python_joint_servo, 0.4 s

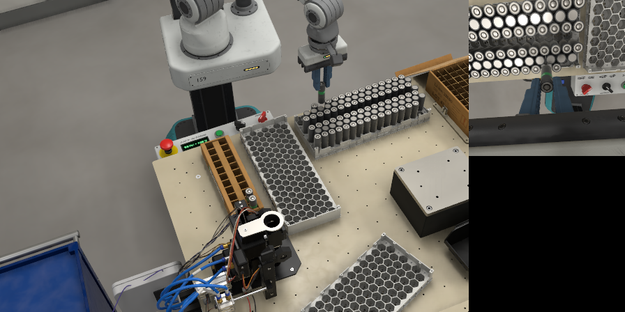R joints -32 17 113 0 50 24, 449 243 140, 0 0 -100, 14 -99 0, 17. Torso joints 430. Camera 1484 -107 1144, -65 6 -76, 21 97 -9
arm.servo_j([-0.559, 0.291, 1.978, -0.002, 0.872, 0.420])
arm.gripper.move(0.017)
torso.move(0.430)

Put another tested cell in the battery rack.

arm.servo_j([-0.562, 0.321, 2.003, -0.002, 0.818, 0.422])
arm.gripper.move(0.000)
